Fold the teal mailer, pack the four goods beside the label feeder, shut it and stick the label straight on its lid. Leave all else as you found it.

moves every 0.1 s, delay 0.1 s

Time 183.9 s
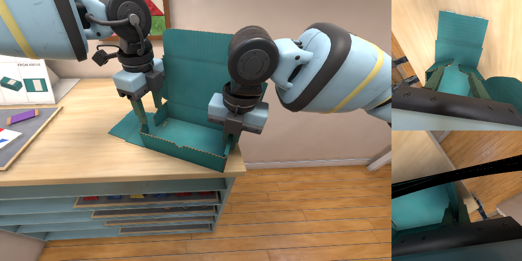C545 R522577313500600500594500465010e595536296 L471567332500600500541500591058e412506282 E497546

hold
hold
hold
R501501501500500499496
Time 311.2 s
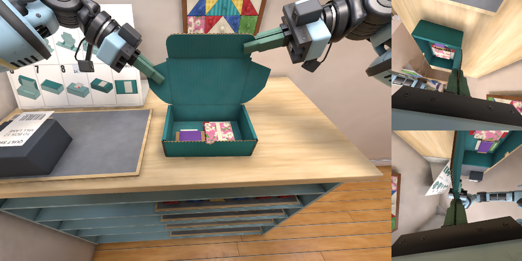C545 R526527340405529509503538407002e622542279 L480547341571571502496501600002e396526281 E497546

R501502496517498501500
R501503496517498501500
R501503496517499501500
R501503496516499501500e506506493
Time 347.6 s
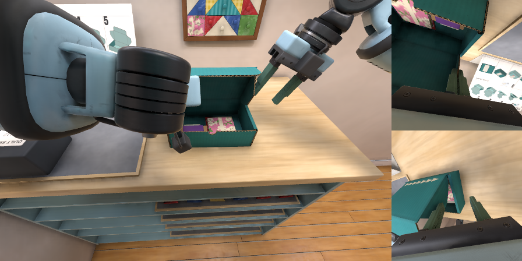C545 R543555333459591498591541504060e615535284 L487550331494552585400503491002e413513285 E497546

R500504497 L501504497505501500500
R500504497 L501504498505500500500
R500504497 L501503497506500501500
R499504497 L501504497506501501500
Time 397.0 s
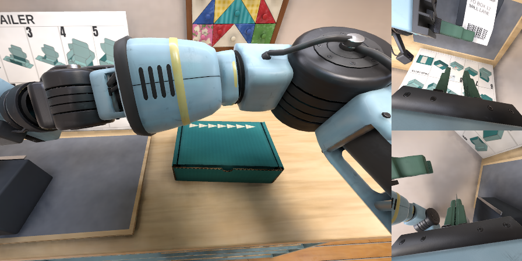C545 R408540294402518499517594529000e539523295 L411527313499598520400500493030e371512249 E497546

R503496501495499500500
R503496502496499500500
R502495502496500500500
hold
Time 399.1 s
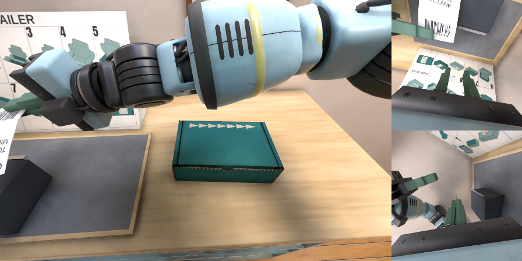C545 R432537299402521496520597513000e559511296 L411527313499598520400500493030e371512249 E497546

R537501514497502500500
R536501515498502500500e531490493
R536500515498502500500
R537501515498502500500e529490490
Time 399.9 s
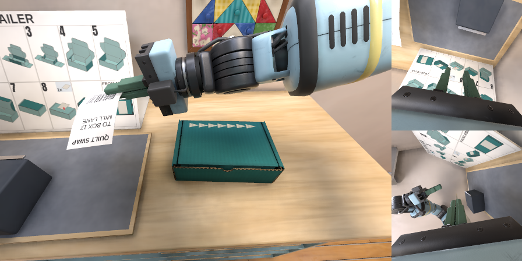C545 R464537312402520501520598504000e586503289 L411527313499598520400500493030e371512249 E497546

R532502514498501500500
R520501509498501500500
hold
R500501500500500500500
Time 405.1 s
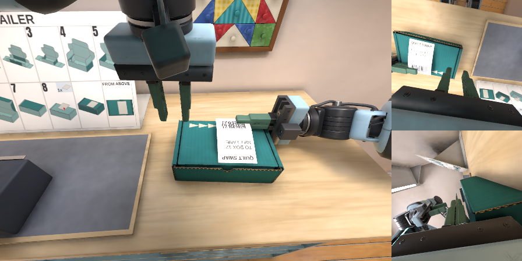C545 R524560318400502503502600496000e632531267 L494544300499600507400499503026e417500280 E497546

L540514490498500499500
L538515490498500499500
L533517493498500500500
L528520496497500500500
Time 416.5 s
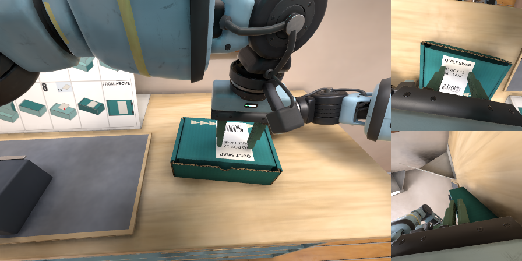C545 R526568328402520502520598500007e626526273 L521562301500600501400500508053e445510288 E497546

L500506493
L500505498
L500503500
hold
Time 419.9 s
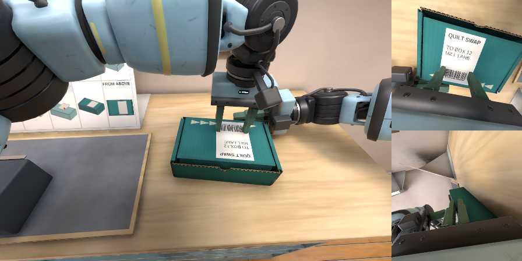C545 R526568328402520502520598500007e626526273 L522565316500600500400500508053e450515289 E497546

L501502510
hold
hold
hold
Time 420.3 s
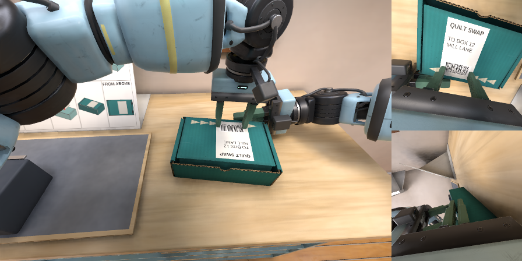C545 R526568328402520502520598500007e626526273 L522565320500600499400500508053e452516289 E497546

L500498500
L500496500501499500497
L501496499
L501497498501500500497
hold
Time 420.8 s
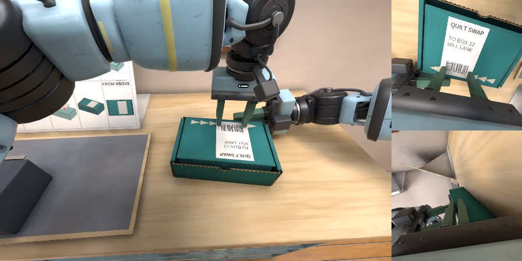C545 R526568328402520502520598500007e626526273 L522564320500600500400500507050e452515289 E497546

L500499499500500500497
L500501499
L501502500500500500497
L500503500
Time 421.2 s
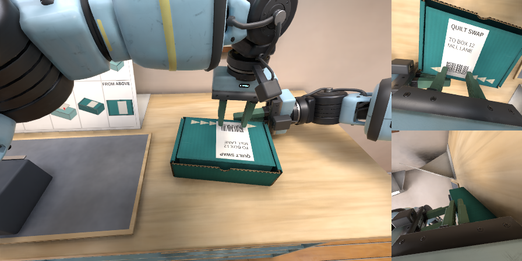C545 R526568328402520502520598500007e626526273 L523564319500600501400500508044e452514289 E497546

L500503500500500500497
L500502500
L500501500500500500497
hold
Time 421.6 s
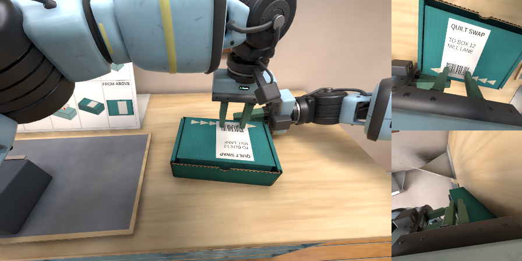C545 R526568328402520502520598500007e626526273 L523565319500600501400500508038e452515289 E497546

L500500500500500500497
hold
L500501500500500500497
L500502500
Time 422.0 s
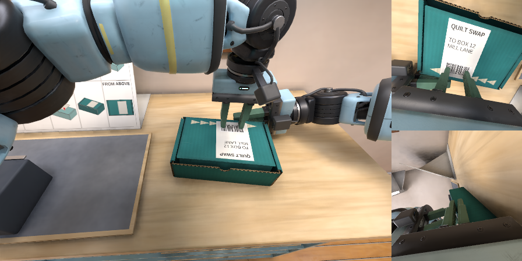C545 R526568328402520502520598500007e626526273 L523565319500600501400500508032e452515289 E497546

L500503500500500500497
L500504500
L500503500500500500497
hold
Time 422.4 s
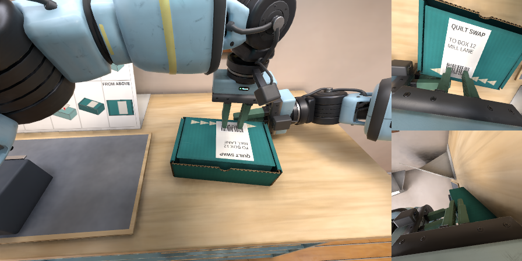C545 R526568328402520502520598500007e626526273 L523565319500600501400500508026e452515289 E497546

L500503500500500500497
hold
L500503500500500500497
hold
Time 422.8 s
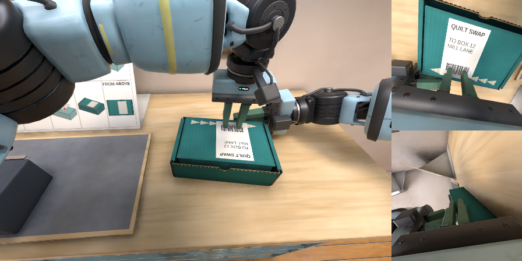C545 R526568328402520502520598500007e626526273 L523565319500600501400500508021e452515289 E497546

L500503500500500500497
hold
L500503500500500500497
hold
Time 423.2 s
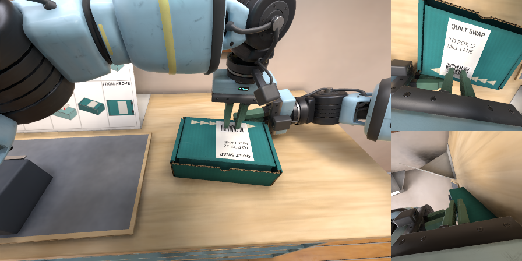C545 R526568328402520502520598500007e626526273 L523565319500600501400500508016e452515289 E497546

L500503500500500500497
hold
L500503500500500500497
hold
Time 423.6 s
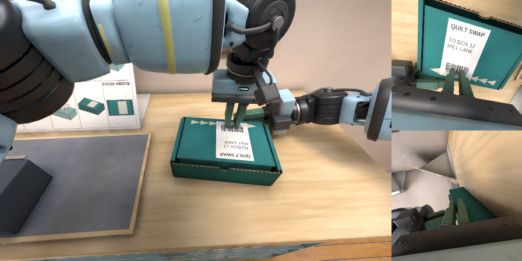C545 R526568328402520502520598500007e626526273 L523565319500600501400500508011e451515289 E497546

L500500500500500500497
L500499500
L501497500500500500506
L499496495
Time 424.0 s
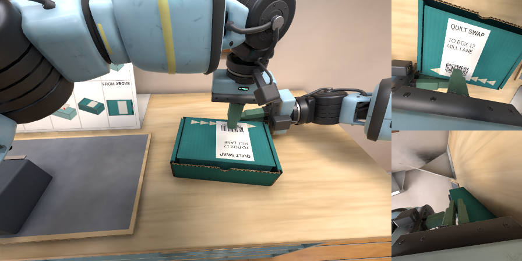C545 R526568328402520502520598500007e626526273 L522565319500600501400500508000e451515289 E497546

L497497486
L497499485
L499501491
L500504497
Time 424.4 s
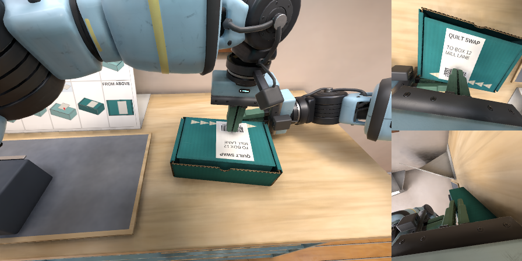C545 R526568328402520502520598500007e626526273 L522564315500600501400500508002e449514289 E497546

L500506499
L500506500
hold
L500502500
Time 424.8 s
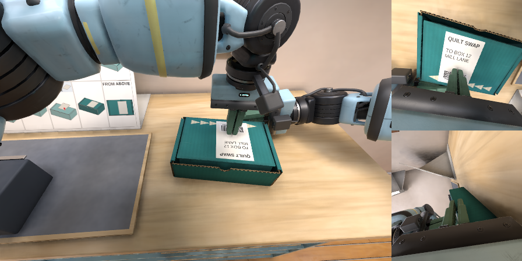C545 R526568328402520502520598500007e626526273 L522565314500600501400500507002e449514289 E497546

L500499499
L499497494
L498496485
L498498484
L500501490
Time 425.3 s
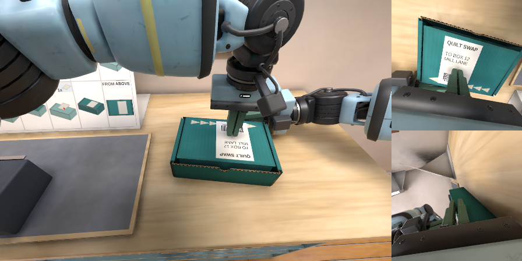C545 R526568328402520502520598500007e626526273 L521564311500600501400500508002e447513289 E497546

L501504496
L500506499
L500505500
hold
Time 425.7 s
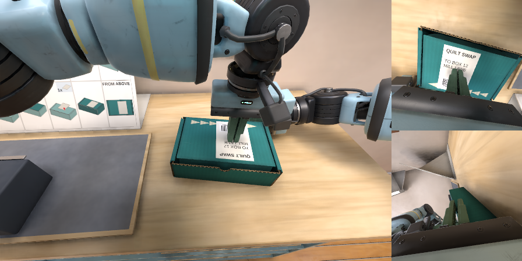C545 R526568328402520502520598500007e626526273 L521565308500600501400500508002e446513289 E497546

L500502500
L500499500
L499497494
L499496486
L499498485
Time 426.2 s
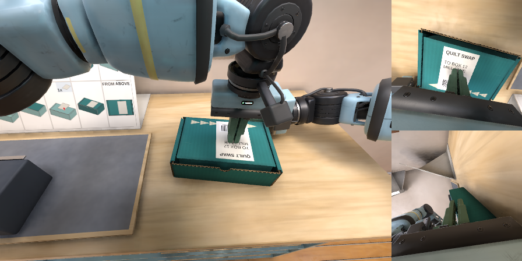C545 R526568328402520502520598500007e626526273 L521564306500600501400500508002e446513289 E497546

L500501491
L500504497
L500506499
L500506499
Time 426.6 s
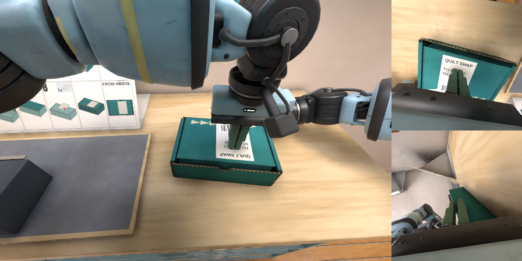C545 R526568328402520502520598500007e626526273 L521565303500600501400500508002e445512289 E497546

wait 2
L500505498
L500505497
L499505495
L499505494
L499505495
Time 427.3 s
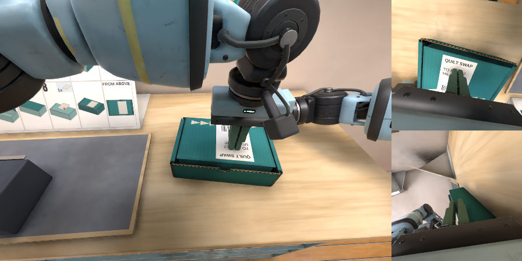C545 R526568328402520502520598500007e626526273 L521565302500600501400500507002e445512289 E497546

L500505495
hold
hold
hold
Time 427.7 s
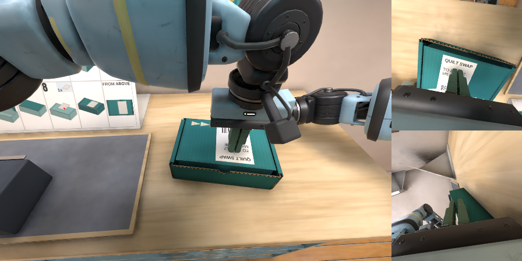C545 R526568328402520502520598500007e626526273 L521565301500600501400500507002e444512289 E497546

L500501497
L500497495
L500495490
L499496487
L499500490
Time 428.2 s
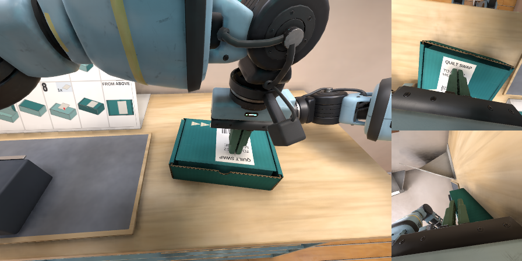C545 R526568328402520502520598500007e626526273 L521564299500600501400500508002e444511288 E497546

L499503495
L500506499
L500507500
hold
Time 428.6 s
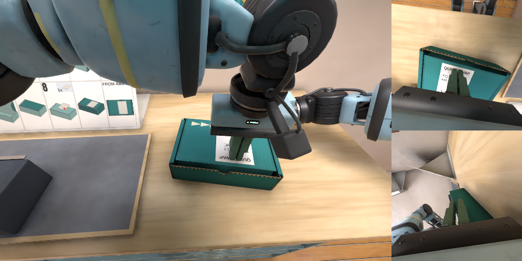C545 R526568328402520502520598500007e626526273 L521565296500600501400500508002e444511288 E497546

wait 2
L500499500
L500494498500500500540
L502493489500500500540
L505494479500500500540
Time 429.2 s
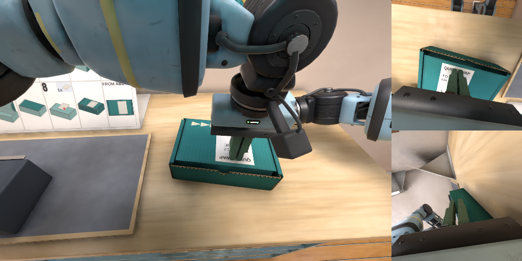C545 R526568328402520502520598500007e626526273 L521564296500600501400500508006e444510288 E497546

L507497474500500500540
L506499474500500500535
L503503482
L501507492
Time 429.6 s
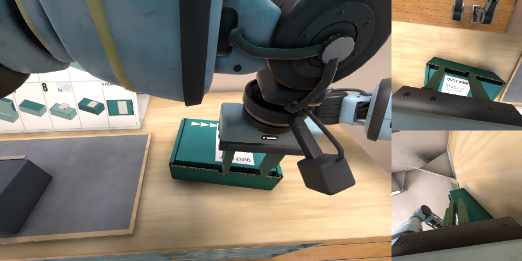C545 R526568328402520502520598500007e626526273 L523562286500600501400500508064e446508287 E497546

L500517497
L500525499e501508503
L500528500
L500525501
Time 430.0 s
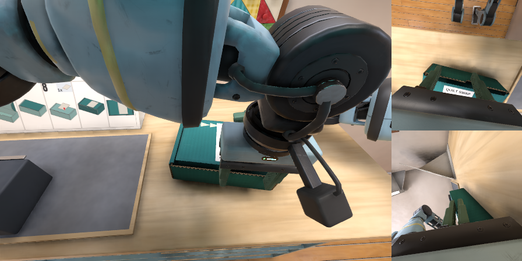C545 R526568328402520502520598500007e626526273 L523569283500600501400500508070e446510288 E497546

L500516501
hold
hold
hold
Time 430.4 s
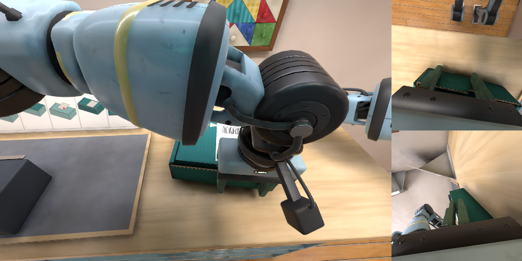C545 R526567328402520502520598500007e626526273 L523576283500600501400500508070e447513289 E497546

L500500501
L500500503
L500500505
L500500505
L500500505
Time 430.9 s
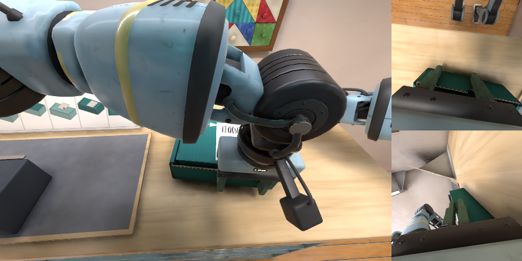C545 R526567328402520502520598500007e626526273 L523576285500600501400500508070e447513289 E497546

L501500505
L501500504
L500500503
L500500503
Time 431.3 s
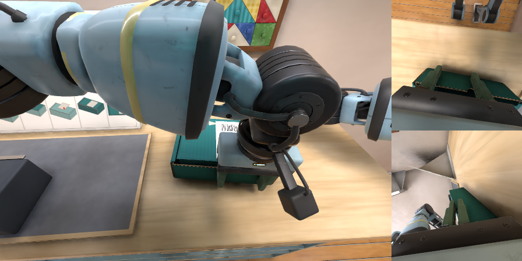C545 R526567328402520502520598500007e626526273 L523576286500600501400500508070e447513289 E497546

L500500503
L500500503
L500500504
L500500504
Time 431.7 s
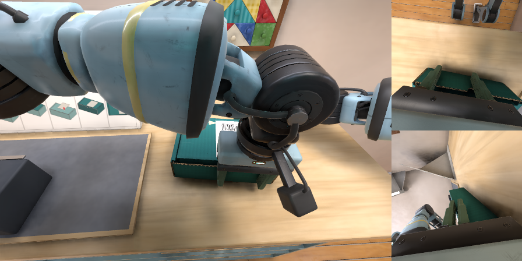C545 R526567328402520503520598500007e626526273 L524576287500600501400500508070e447513289 E497546

L500500504
L500500504
L500500504
L500500504
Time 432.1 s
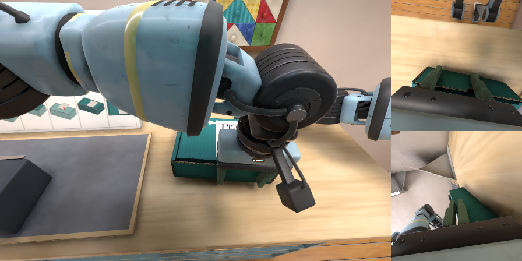C545 R526567328402520503520598500007e626526273 L524576288500600501400500508070e447514289 E497546

hold
hold
hold
R500500499 L500500499
R502499500 L499500497
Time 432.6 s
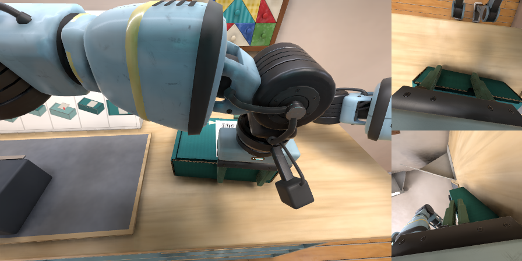C545 R526567328402520503520598500007e626526273 L524576289500600501400500508070e447514289 E497546

R506496503 L499500495
R510492506501500500500 L499498494499501500500
R516486506505500499500 L497486491
R522481505508500499500 L492473488500500500540
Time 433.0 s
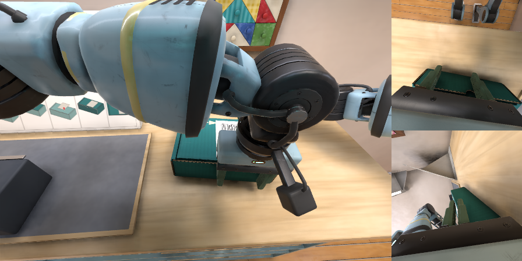C545 R529565330402520503521598501007e626525272 L523575286500600500400500508070e446514289 E497546

R524478503510500500500e513500484 L485468489
R523478502511500500540 L479470492
R524480500511500499540e514504481 L476472493
R526481498511500499540 L475473493
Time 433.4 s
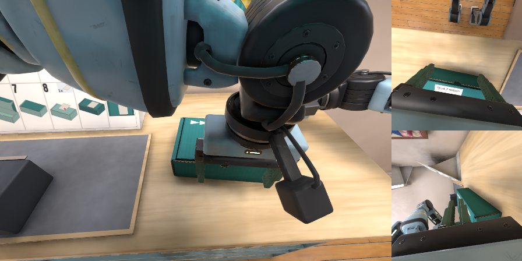C545 R539556331402521506521596516018e631525266 L516563282500600501400500508109e440507287 E497546

R529481496511500500540e515510479 L470477495
R529479496511500500540e514512480 L464482498
R529481497511500499540 L461486500
R528482498511500499540 L461486501
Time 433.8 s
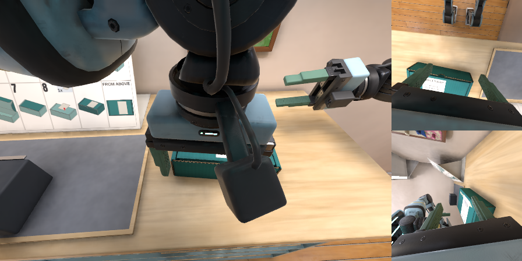C545 R552548330403520510522592532075e638528256 L502553281500600501400500508110e427503284 E497546

R525487496509499500527 L462486501
R522492493507499500500 L463487501
R521496492506500500500 L471492500
R521496491506500500500 L479497499
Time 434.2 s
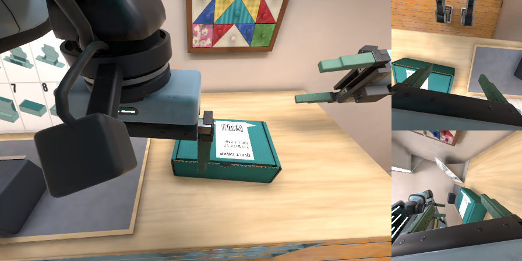C545 R562543328403519512523587543110e641530249 L486547281501600501400501508110e411503280 E497546

R521496491506500500500 L483498499
R518497492506500500500 L485498499
R511499495 L490498500
hold
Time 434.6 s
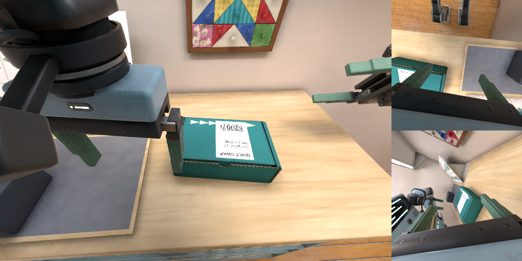C545 R570541324403518514523583551110e644534243 L479547280500600500400500508110e403505277 E497546

hold
hold
hold
hold
